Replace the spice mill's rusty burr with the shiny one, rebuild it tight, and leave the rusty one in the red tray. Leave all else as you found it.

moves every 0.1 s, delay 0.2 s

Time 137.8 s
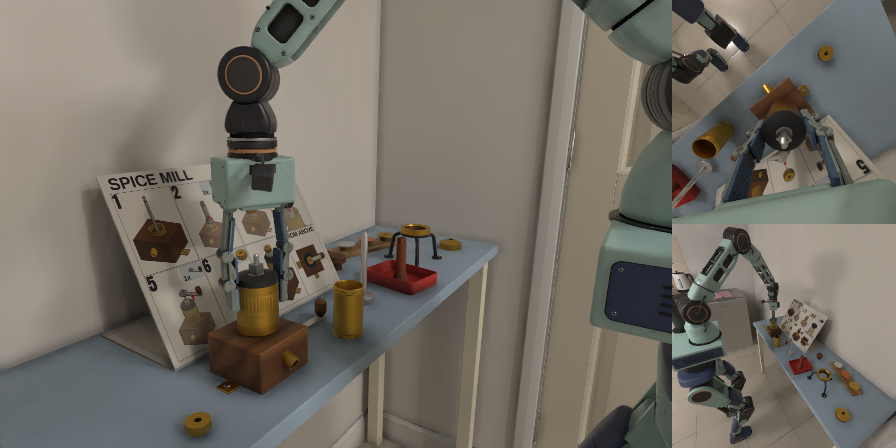C514 R470562406502600499410501456057e536434400

R500499500501552500500
R500499500500553500500
R500499500500553500500e496501485
R500499500500552499500
R500499500500553499500
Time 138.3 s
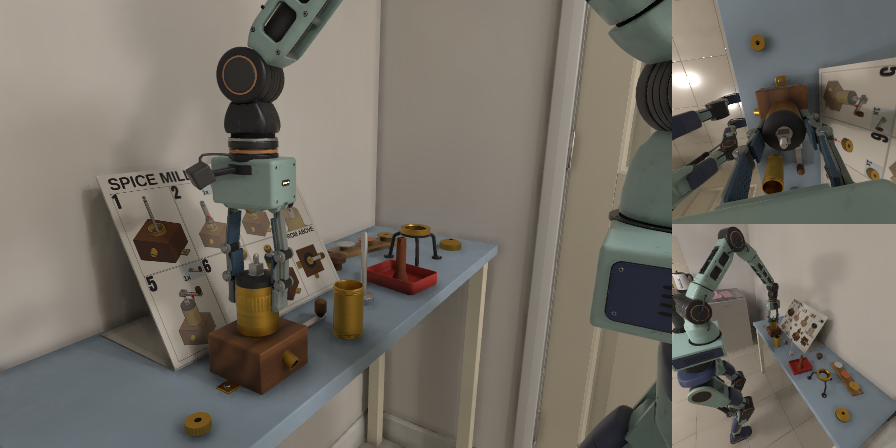C514 R472563407500600498416501554057e534433390

R499499500500552499500
R499499501500551500500
R499499501500542500500
R499499501500529500500
R499499501500516500500
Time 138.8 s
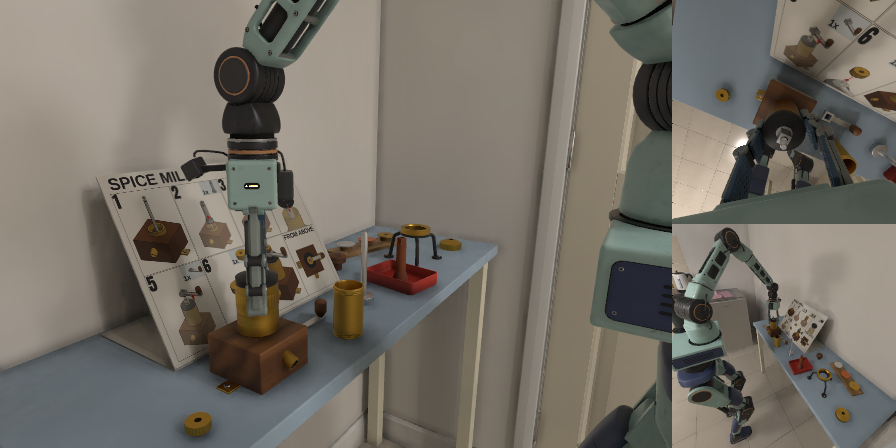C514 R475563406499600498497502600057e532434380

hold
hold
R500499500500500500500
hold
hold
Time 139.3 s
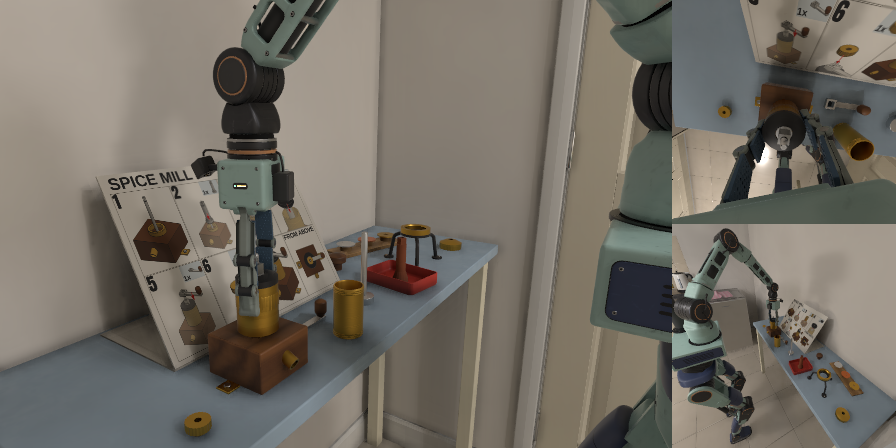C514 R475563406499600498518502598057e531435377

hold
R500499500500500500500
hold
hold
hold
R500499500500500500515
R500500500500500500511
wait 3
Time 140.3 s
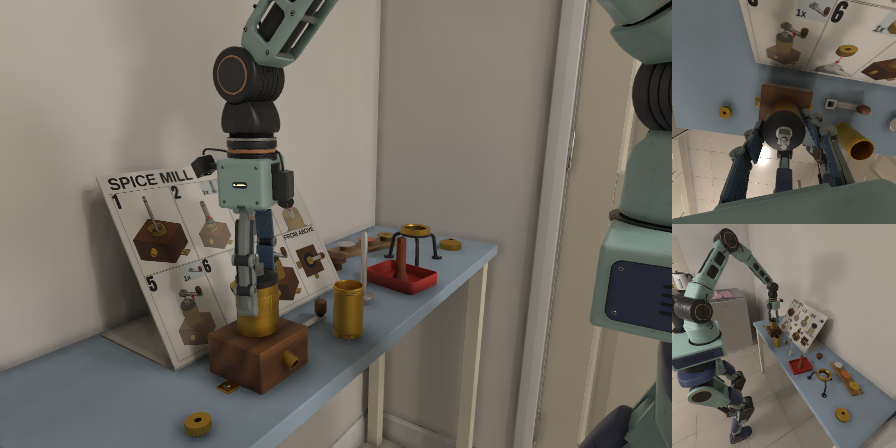C514 R475562406499600498519502598068e531435377

R500500500500490500500
R499500500500477500500
R499499501500464500500
R500500500500454500500
R500500500500449500500
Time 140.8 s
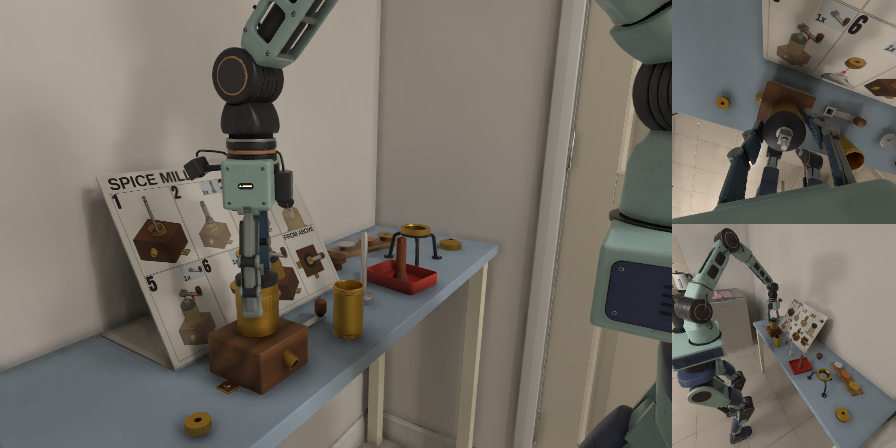C514 R474563406499600498495502600068e531435379

R500500500500448500500
R500500501500447500500
R500500500499447500500
R500500500499448500500
R500499500500447500500
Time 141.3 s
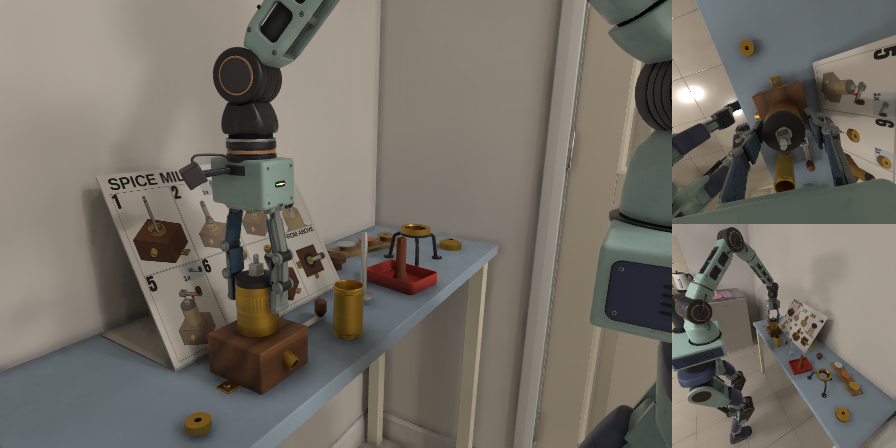C514 R472563407501600499414502551068e533434387

R500499500500448500500
R500500500500448500500e504501521
R500501500499447500500
R501500500499447500500
R500500500500447500500
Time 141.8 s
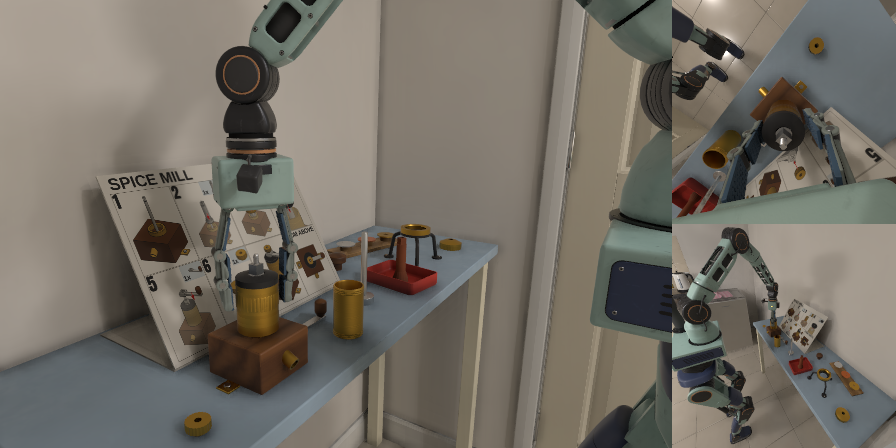C514 R470562406502600500411502454068e535433397

R500500500500447500500
R500500501500448500500
R500500501500447500500
R500500500500447500500
R500500500500447500500
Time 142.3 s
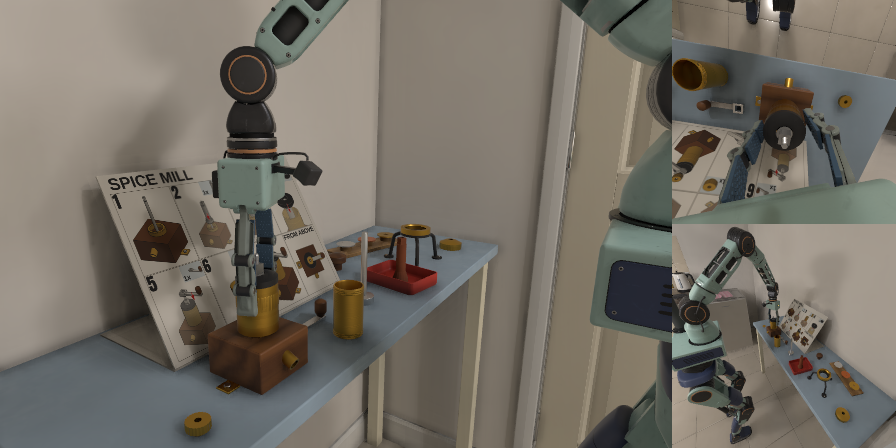C514 R470562404501600502492502400068e537435407

R500500500500447499500
R500500500500448500500e504509520
R500500500500448500500
R501500500500448500500
R500501499500448500500
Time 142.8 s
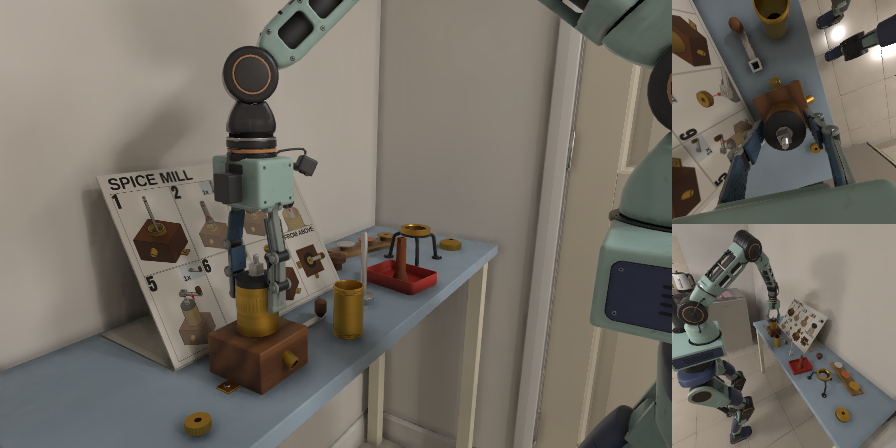C514 R472562403499600502581502442068e539439417

R500501499500447500500
R500500500500447500500
R500500500500447500500
R500501500500447500500e503515519
R500500501500447500500
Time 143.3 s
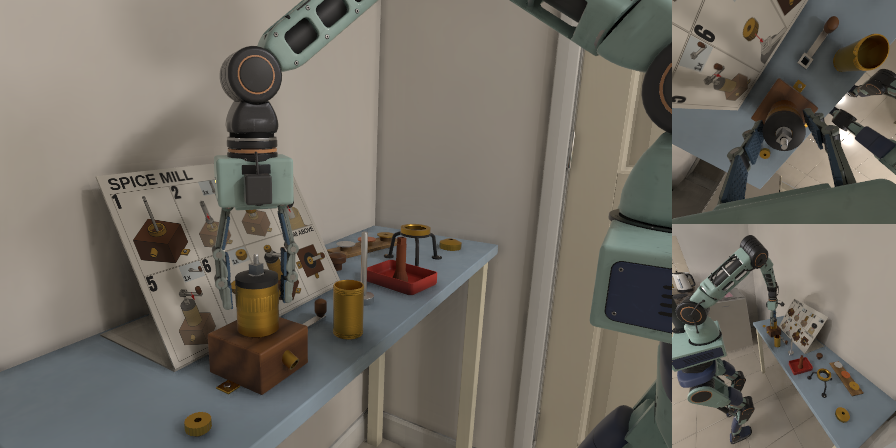C514 R474562404498600501592502538068e541444427

R500500500500447500500
R500500499500448500500
R500500500500455500500
R500500501500465500500
R500500500500479500500
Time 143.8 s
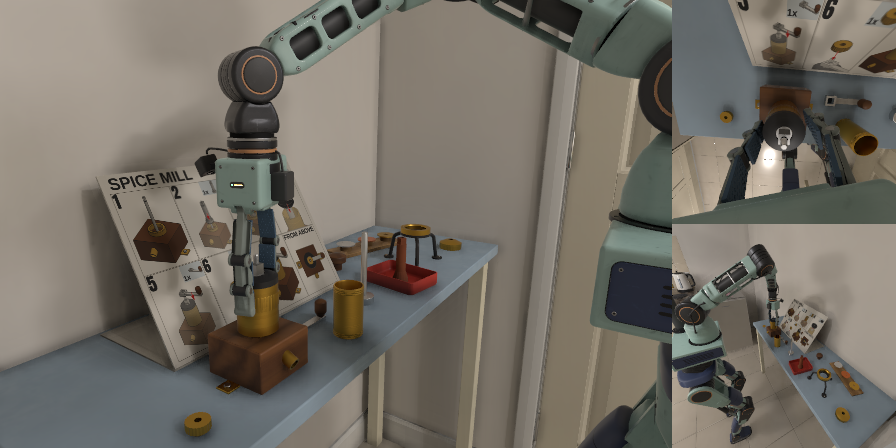C514 R475562406498600499518502598068e543451435

R500500500500492500500
hold
R500500500500500500480
hold
hold
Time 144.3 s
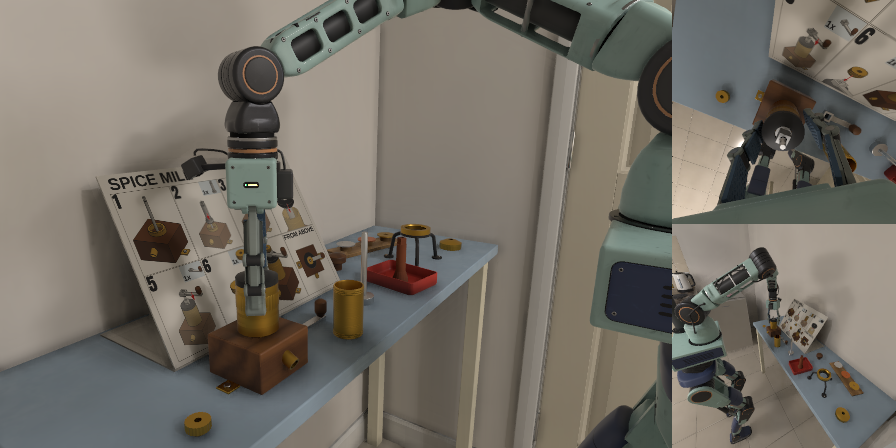C514 R474562407499600498491502600068e543453438

hold
R500500501
hold
hold
hold
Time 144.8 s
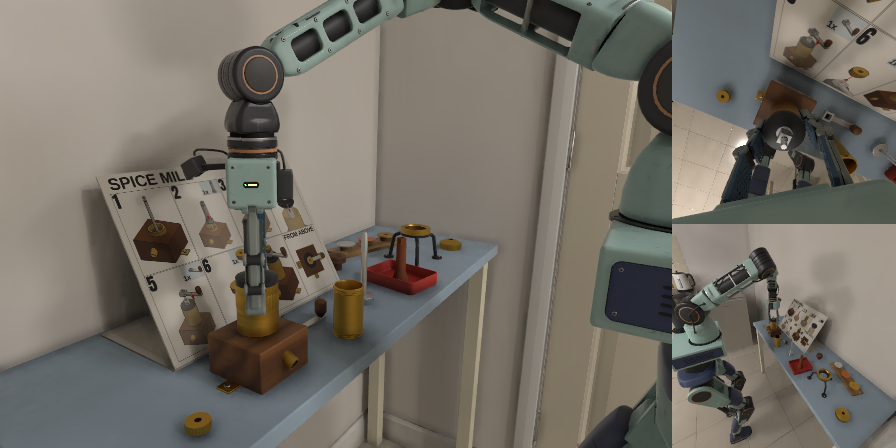C514 R474562406499600498491502600057e543453438

R500500501500513500500e499499499
R500500501500528500500
R500500501500539500500
R500500501500547500500
R500500501500550500500
R500500501500551500500e497490487
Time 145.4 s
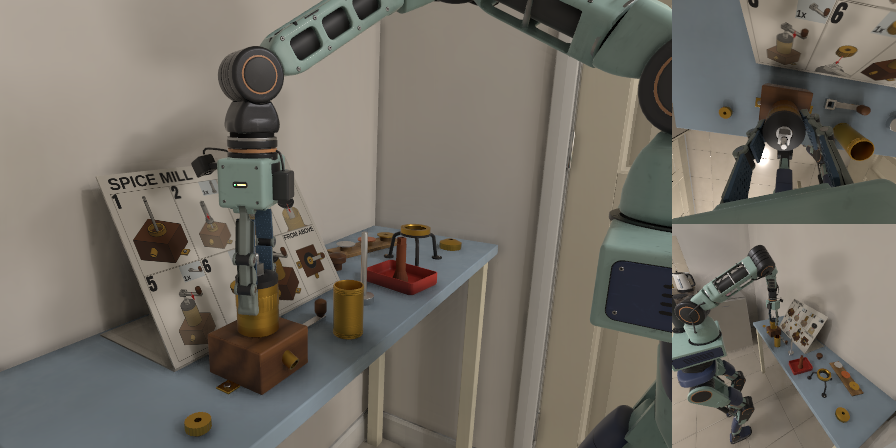C514 R475562406498600499527502596057e543451435

R500500501500551500500
R500500501500551500500
R500500501500551500500
R500500501500551500500
R500500501500550500500
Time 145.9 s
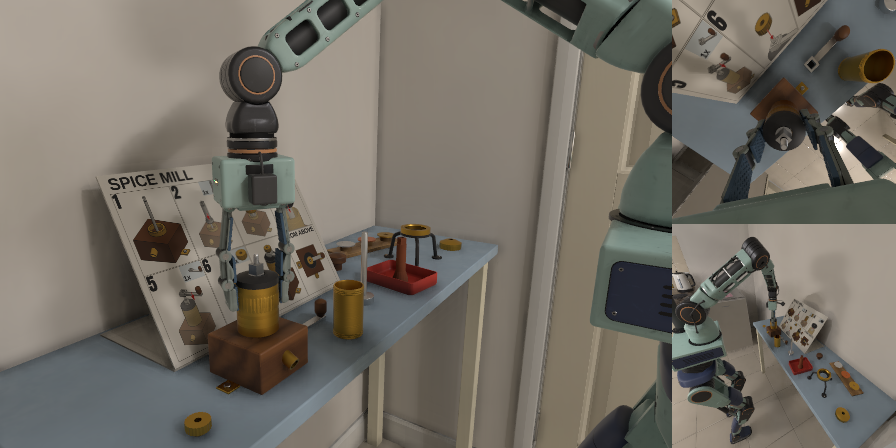C514 R474562403498600501595502533057e541445428

R500500501500550500500
R500500501501550499500
R500500501501550499500
R500500501500550500500e497494486
R500500501500550500500
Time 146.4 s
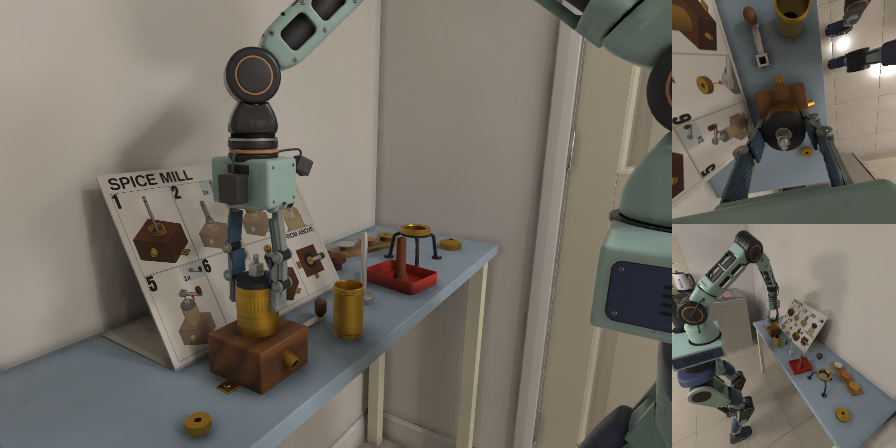C514 R472562402499600502580502440057e539439418

R500500501500550500500
R500500501500550500500
R500500501500551500500
R500500501500551500500
R500500501500551500500
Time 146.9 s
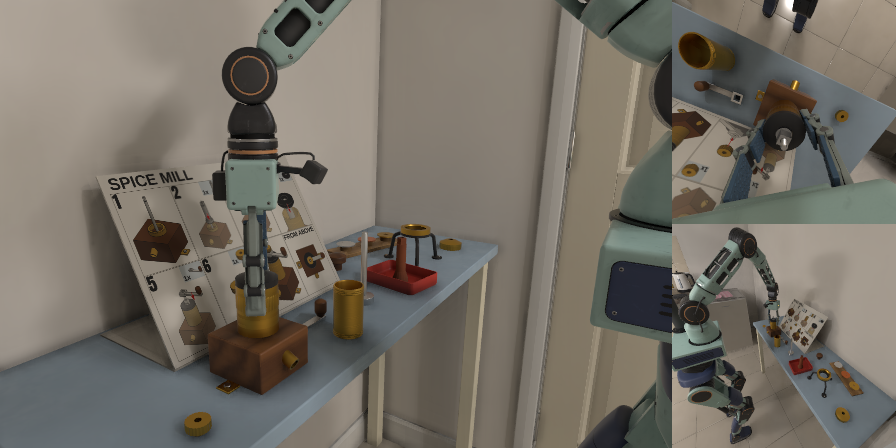C514 R470563403501600502497502400057e538435409

R499500501500550500500
R500500501500551500500
R500500501500550500500
R500500501500551500500
R500500501500551500500e497499486
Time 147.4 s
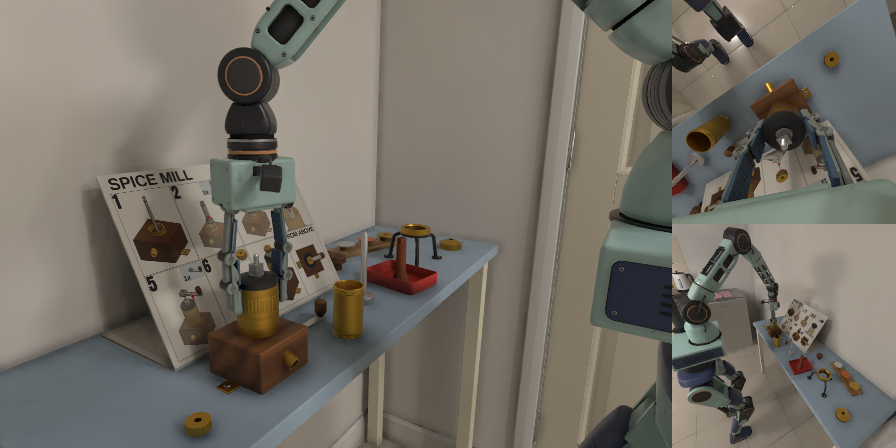C514 R470563406502600500416502446057e535434399

R500500501501550500500
R500500501501549500500
R500500501501543500500
R500500501500537499500
R500500501500532499500
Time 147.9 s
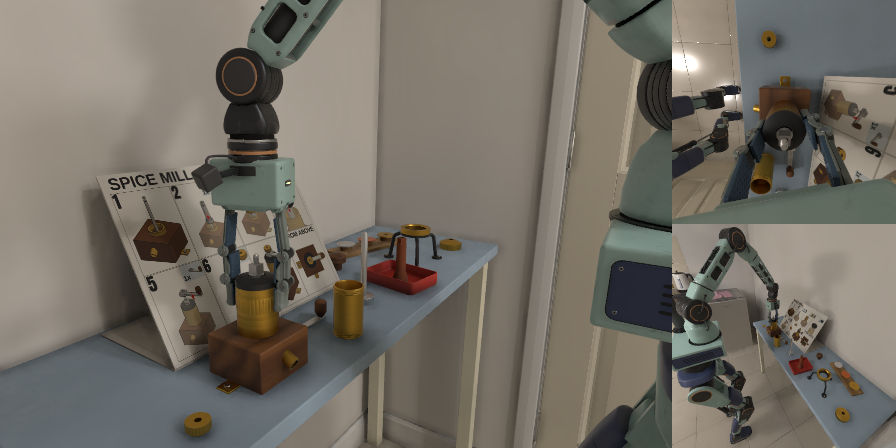C514 R472563407501600498408502538057e534433391

R500500501500528499500
R500500501500522500500
R500500501500517500500
R500500500500513499500
R500500500500510499500
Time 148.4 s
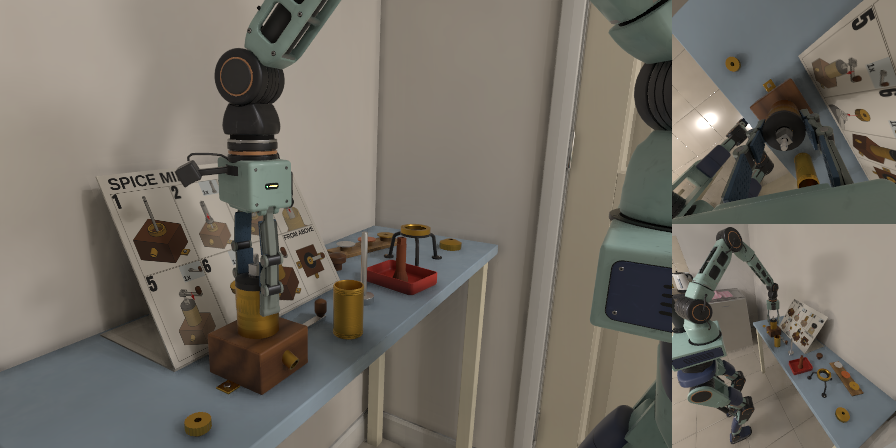C514 R473563407499600498444502583057e532434385

R500500500500507500500
R500500500500505500500
R500500500500504500500
R500500500500504500500
R500500500500504500500
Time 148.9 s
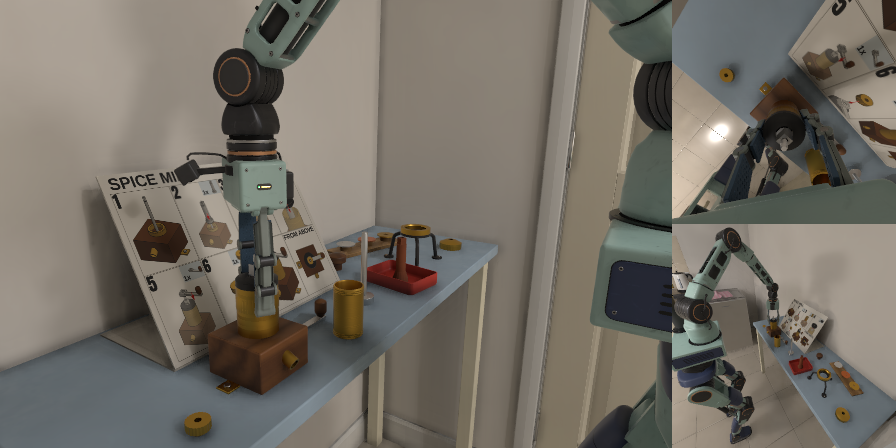C514 R474563407500600498458502591057e532434383

R500500500500504500500
R500500500500504500500
R500500500500504500500
R500500500500504500500
R500500500500500500500
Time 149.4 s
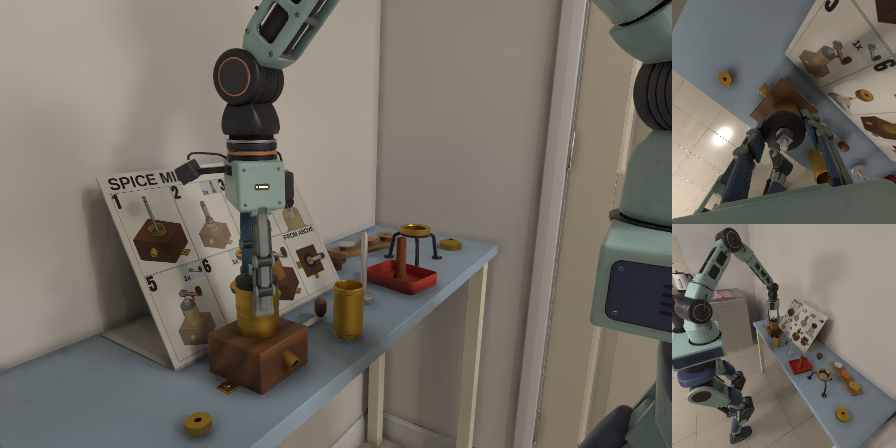C514 R474563407499600498464502593057e532434382

hold
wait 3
R500500500500500500517
hold
hold
hold
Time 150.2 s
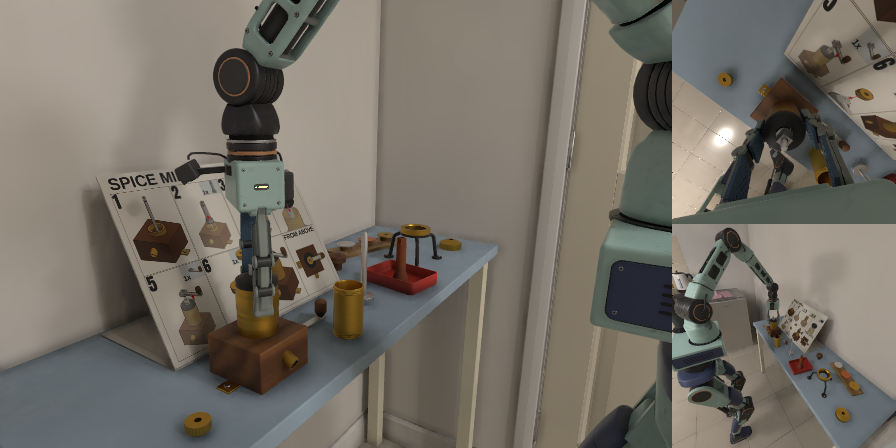C514 R474563407499600498464502593064e532434382

hold
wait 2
R500488500
R500475500
R500467500
R500465499500499500503
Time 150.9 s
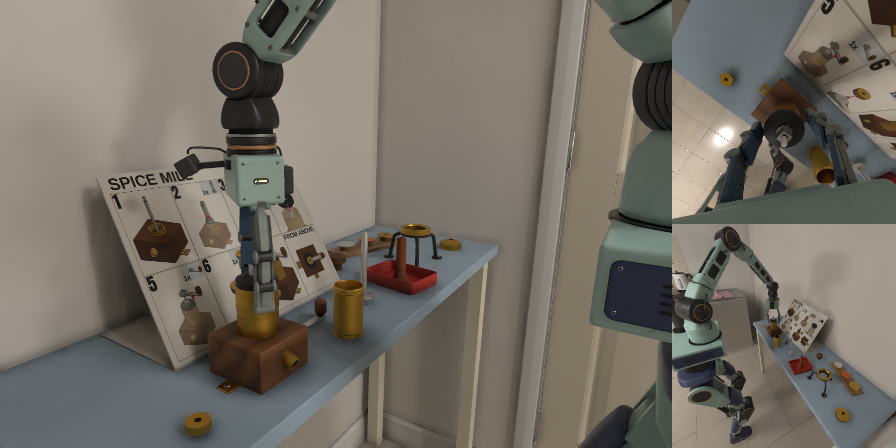C514 R474559407499600498464502593074e533433382

R500465500500493500500
R501469502500485500494
R503479508500473499500
R506490514500461499486
R507500518500453500500
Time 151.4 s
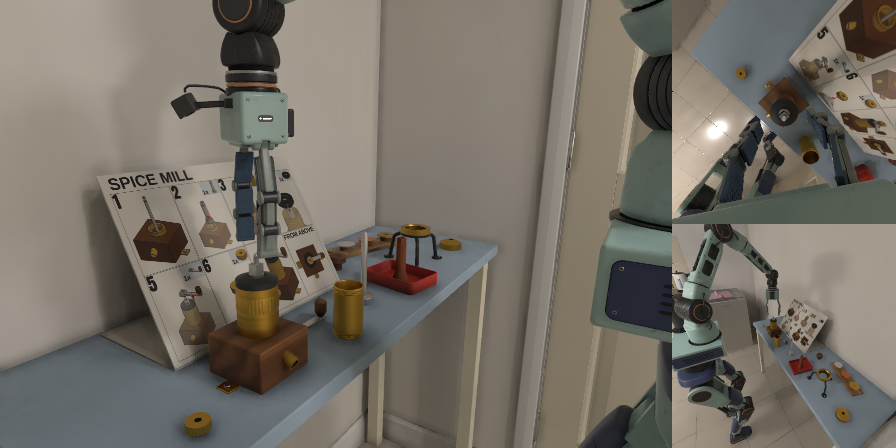C514 R474541407499600498449501586074e542425381

R508505520500449500495
R508509521500447500500
R507511521500447500495
R507512520500448500500
R508514518500448500495
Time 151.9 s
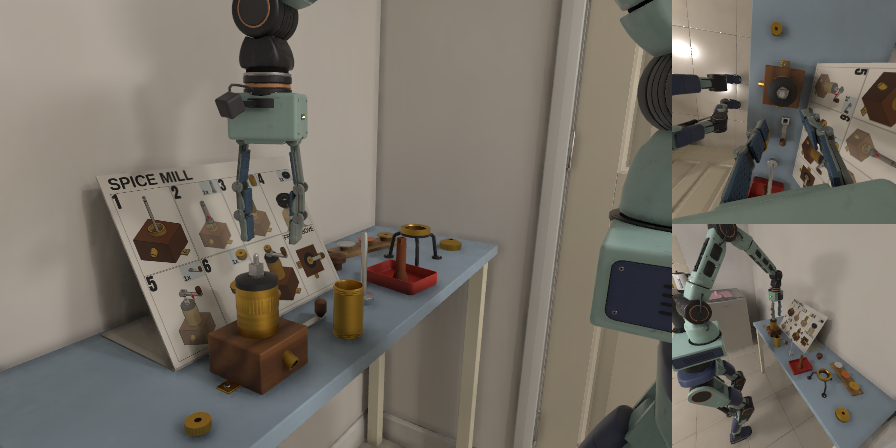C514 R476543418501600499401501510056e545424392

R508516517500448500500
R507518516500448500495
R505518514501449500500
R504520512501448500500
R503521510500447500500
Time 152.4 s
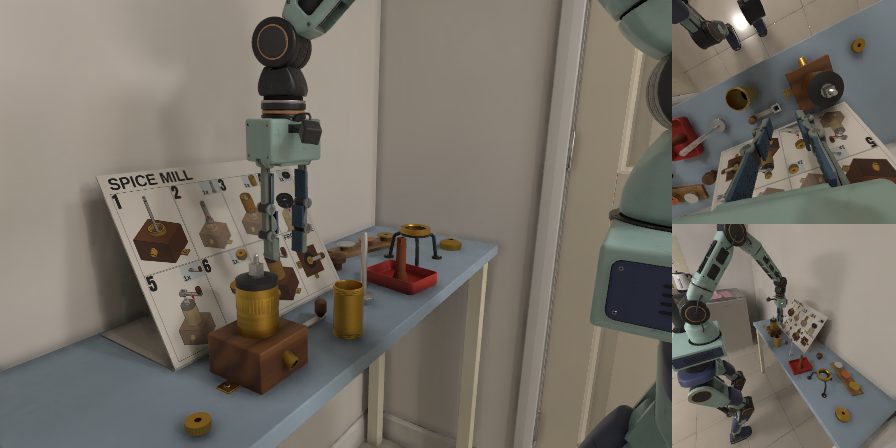C514 R478552426502600500437501422043e545427404

R503522509500448500500
R502522507500449500500e500514526
R502523505500448500503
R501522504500451500500
R500520502500456500495
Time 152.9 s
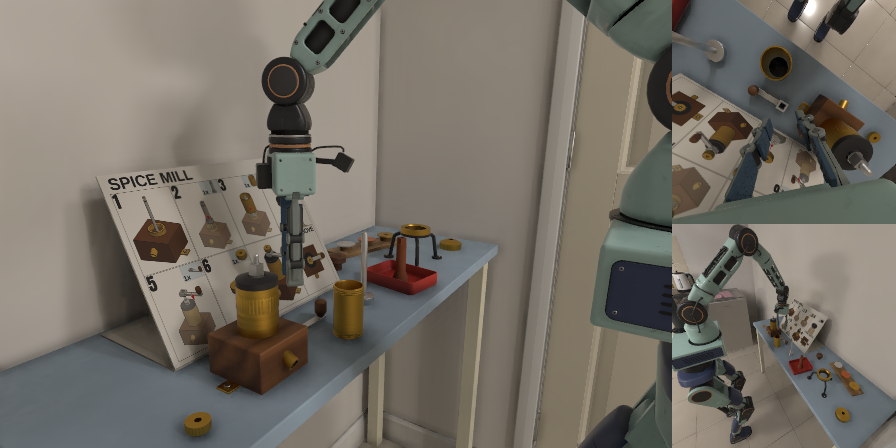C514 R481564428501600502532502405043e545434418

R500515501500467501500
R500510501500478501500
R501505500500489500500
hold
hold
